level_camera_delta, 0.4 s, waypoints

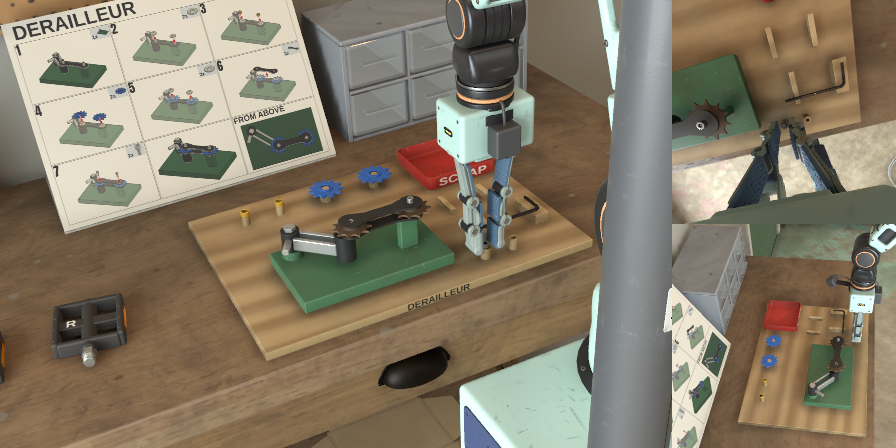R 126 627 942, 0 100 0, 92 0 40, 17. Base. Camera 1555, -5 53 84, 100 9 0

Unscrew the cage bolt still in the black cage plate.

R499473499500504500500 B500500500
